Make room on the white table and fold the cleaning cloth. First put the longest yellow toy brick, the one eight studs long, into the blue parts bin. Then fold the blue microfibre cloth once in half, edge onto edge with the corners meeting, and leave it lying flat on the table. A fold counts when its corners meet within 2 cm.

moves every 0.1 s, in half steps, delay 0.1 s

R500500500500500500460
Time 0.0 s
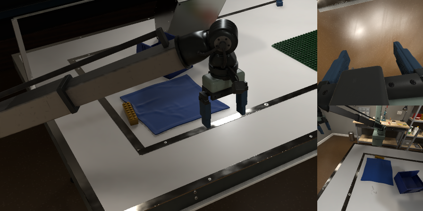C533 R523673485500600500590500544094e499625489

R490508518502500500460
R471518546502502502460
R455528571504502502500
R449530581504504502466
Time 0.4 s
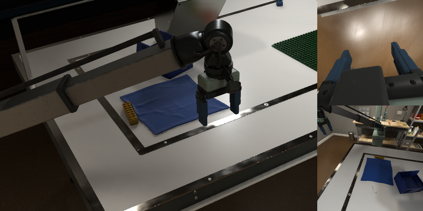C533 R518677494499600501590500543076e495628496

R444534587506504502500
R444532587506504502500
R442532587506504502500
R444532587506502502500
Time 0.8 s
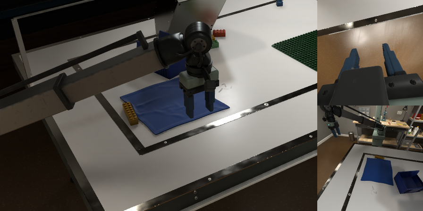C533 R506684513498600505591500541051e483635511

R444534587506502502500
R444536589506504502500
R442536587506504502500
R444534587506504502500
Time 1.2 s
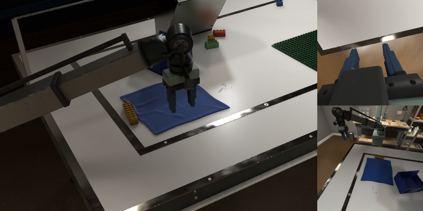C533 R494691531497600509592499538051e472642525

R444534589506504504500
R444532585506502504500
R444532589506502502500
R446532585506504502500
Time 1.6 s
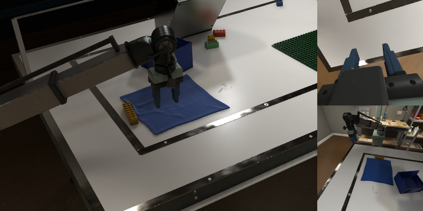C533 R482698550495599513593499536051e461649540

R446534585506504502500
R444534587506504502500
R444534587506504502500
R442534589506502502500
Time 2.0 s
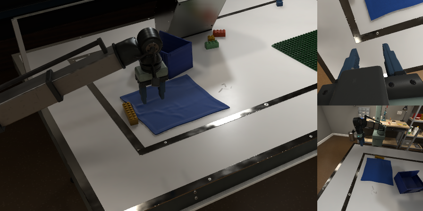C533 R470706569494598517594499533051e450657555

R444534585506502502500
R442534587506504502500
R447534583506504502500
R444538587506504502500
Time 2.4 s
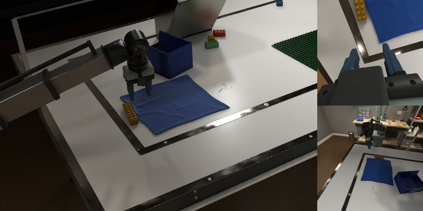C533 R459713587494597521595499531051e439664569

R453550575506502502500
R463562559504502502500
R477566542
R488562526
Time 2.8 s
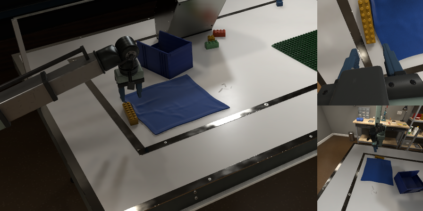C533 R451725600493597524596500529051e432675579

R494542512
R498518504
hold
hold
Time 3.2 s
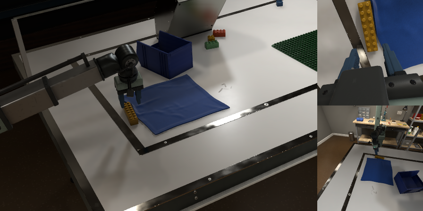C533 R450731602493597524596500530051e431680580

R500502502
R494522512
R488542524
R486548526
R490544522
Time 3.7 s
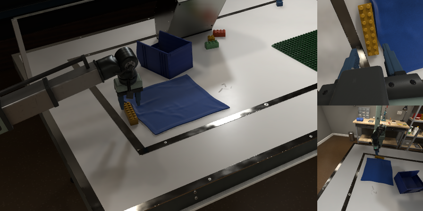C533 R448737606493597524596500530051e429686583

R494538516
R496538512
R498536508
R498532508
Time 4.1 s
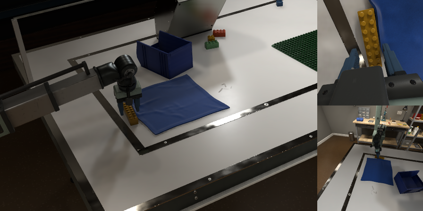C533 R447745609493597524596500530051e428694586

R500520506
hold
hold
R500500500502500500460
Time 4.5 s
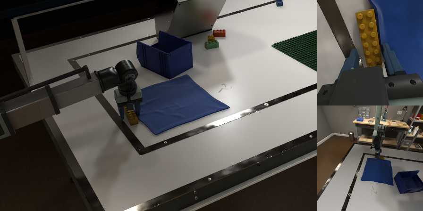C533 R447749610493597524596500530051e428696586

R500500500502500500460
R500500498500500500460
hold
hold
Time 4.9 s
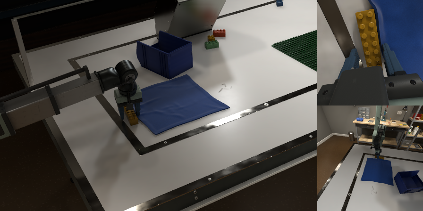C533 R447749609493597525596500530048e428696586

R500500500500500500460
R500500500500500500465
hold
hold
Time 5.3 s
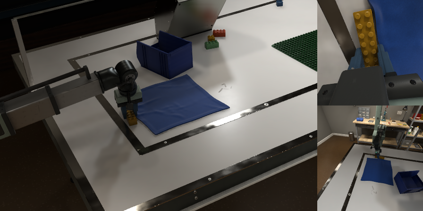C533 R447749609493597525596500530031e428696586

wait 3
R494480500
R488460502
R488448506
R494444512
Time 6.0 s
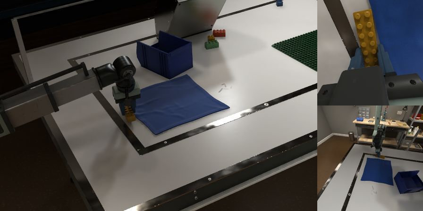C533 R445743610493597525596500529031e427692586

R498442516
R500448516
R502468510
R500490502
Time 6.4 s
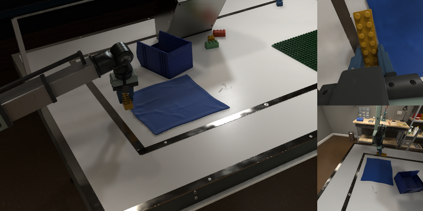C533 R445732613493597524596500530031e426682589

hold
hold
R515490530500494500500
R531480563498490498500
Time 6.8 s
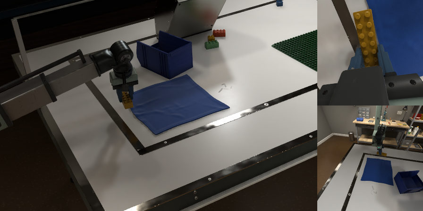C533 R446731615492597525595500531031e427680591

R542472587496486498500
R544468593498484498500
R546466595498484496500
R546466597498484496500
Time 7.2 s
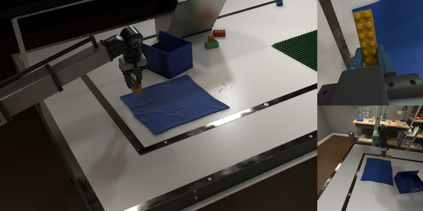C533 R455724634492597521591499541031e438674610

R544468595498484496500
R546468595498484498500
R544468593498486498500
R546466595498486496500
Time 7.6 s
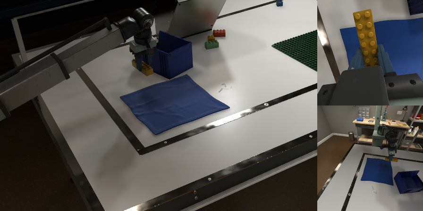C533 R465717654491598518586498551031e449667631

R546466595498484496500
R546468593498484496500
R539472579500488498500
R525478558500490498500
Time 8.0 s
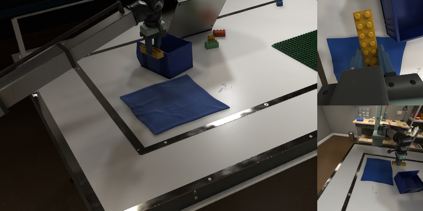C533 R475711673492598516580497560031e459660650

R513488530
hold
R500500500
hold
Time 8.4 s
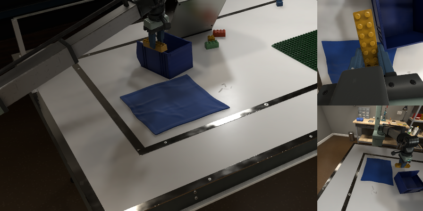C533 R476709677492598516578496562031e461658654

R500500506
R505504534500500502500
R513508568
R516512594502500504500
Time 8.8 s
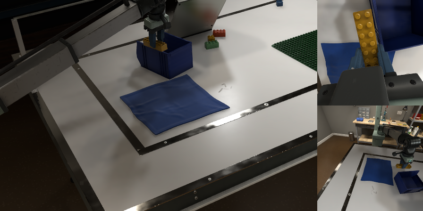C533 R477710684491598516578497562031e463659661

R518514602
R518526598502500502500
R516538588500500502500
R515558558496498498500
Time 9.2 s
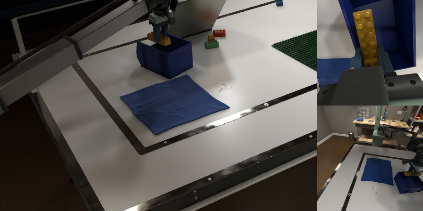C533 R481714702489598517578498562031e467662675

R512576528492496494500
R510586506490496494500
R508586500490496494500
R506574498492496494500
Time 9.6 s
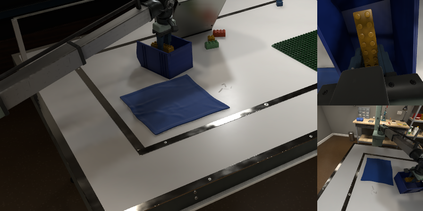C533 R484733708492599510576500565031e469679687

R506558500494498494500
R504546500494498496500
R502540500496498496500
R502522500498498498500
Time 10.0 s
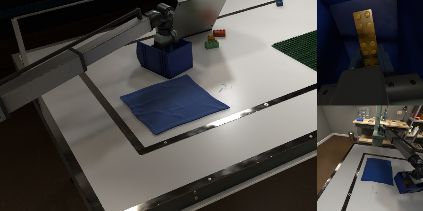C533 R485743708496600506575499566031e468688689

hold
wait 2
R500500500500500500515
hold
hold
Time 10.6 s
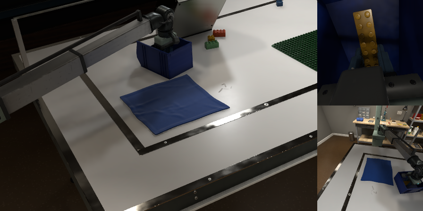C533 R485744708496600505575500566031e468689689

hold
hold
hold
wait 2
R500470498
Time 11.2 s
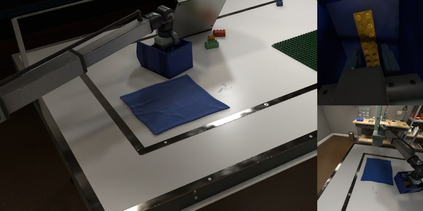C533 R485744708496600505575500566046e468689689

R502440498
R502416496
R502410496
R506404492
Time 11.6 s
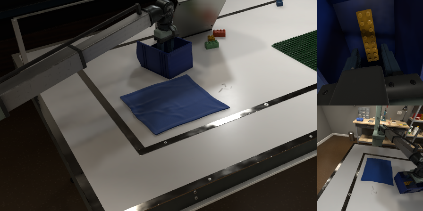C533 R485731707496600505575500566046e468675688

R510406486500504500500
R520430472502524500500
R529452456502548500500
R539476443504562498500
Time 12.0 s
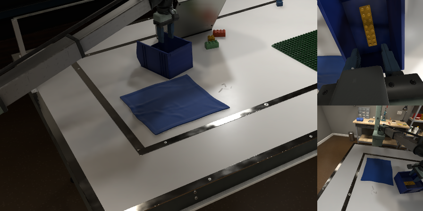C533 R487715705496600506579499561046e470663685

R543486439504566498500
R547496433504568498500
R547502433504568498500
R547508431506570500500
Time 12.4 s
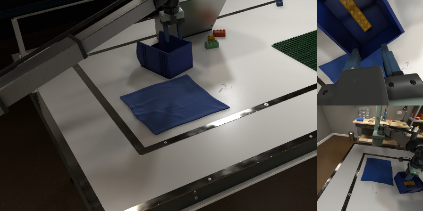C533 R497712690502599510599497512046e477660668

R547512433506568500500
R547516431504566498500
R547518429504568498500
R547518429504570498500
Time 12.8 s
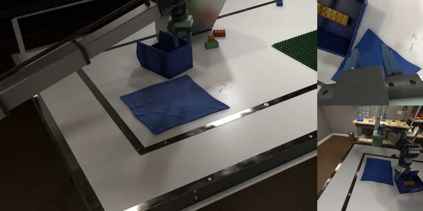C533 R507714675508599511593497462046e482663654

R547518431504568498484
R543518435504566500500
R543516437504566500500
R537514445504566502500
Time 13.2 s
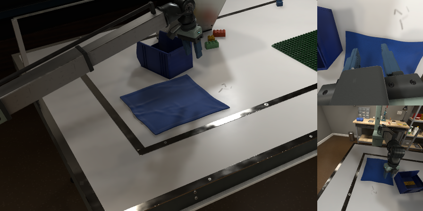C533 R516718660513599509563498423042e488666642

R531514451502566506500
R527512454502568508500
R527512456502568508500
R527512456502568506500
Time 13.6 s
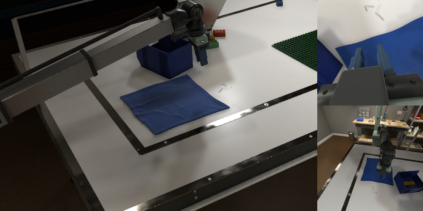C533 R523721650513599504519502402030e495669636

R527512454502568506500
R525510454502568508500
R527510456504568508500
R527512456504568508500
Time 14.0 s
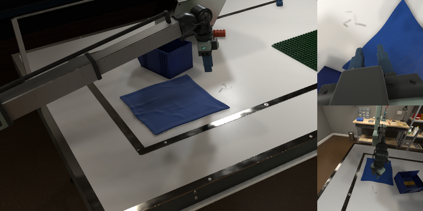C533 R528723640508600500470503405030e502670629

R527512456502568508500
R523514460502568508500
R521520464502566506500
R519530468502556506500
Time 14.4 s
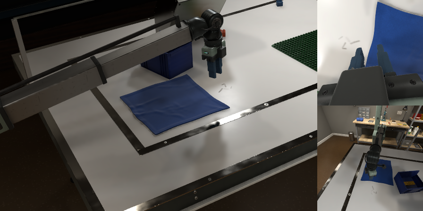C533 R533726632503600500427502431030e510673622

R516540474502542504500
R510550482500524502500
R506552490
R504536496
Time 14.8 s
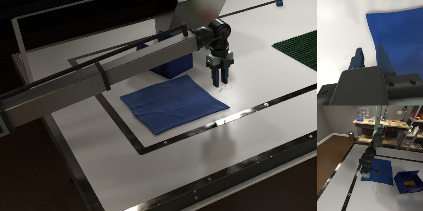C533 R536735627500600500412500453030e514682618

hold
hold
hold
R492522496
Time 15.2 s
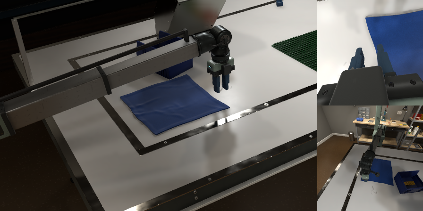C533 R537738627500600500412500453030e514684618

R486544492
R486550492
R492538496
R496534498
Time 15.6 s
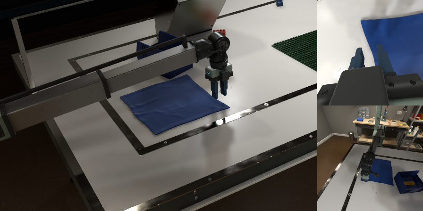C533 R534746625500600500412500453030e511692616

R498530498
R500518500
hold
R500502500502500500470
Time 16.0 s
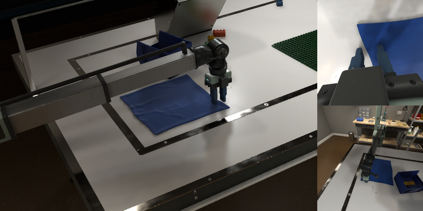C533 R534751625500600500412500453030e511695616

hold
R500502500500500500500
hold
hold
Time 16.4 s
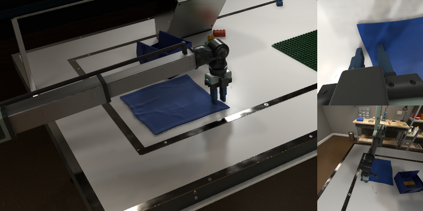C533 R534751625500600500412500453021e511695616

hold
hold
hold
hold
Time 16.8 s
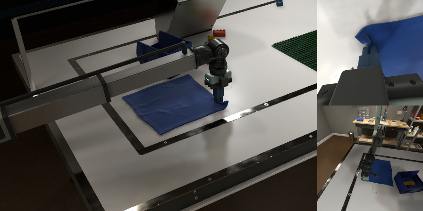C533 R534751625500600500412500453004e511695616

hold
R492468498
R482432494
R470406487
R460404483500500498500
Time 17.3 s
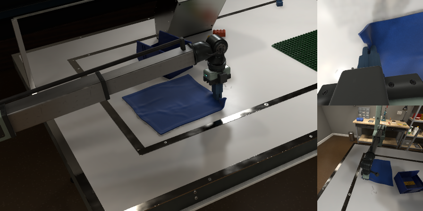C533 R531742624500600500412500453004e508685615

R444402475502500494500
R433418471504500488500
R421434463506500484500
R415452458506500480500
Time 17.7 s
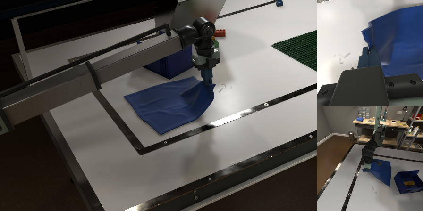C533 R519723619506600502412507453004e490669607

R407474452506502474500
R405490452509502468500
R409510452511502466500
R413524452511500466500
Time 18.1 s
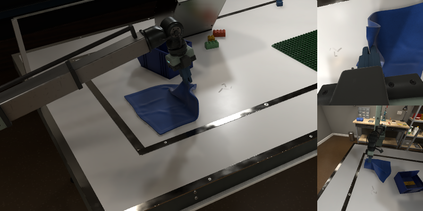C533 R502718610523597507414523454004e466667598

R419540453511500464500
R431550455511502464500
R443550461509502468500
R456538471506500476500
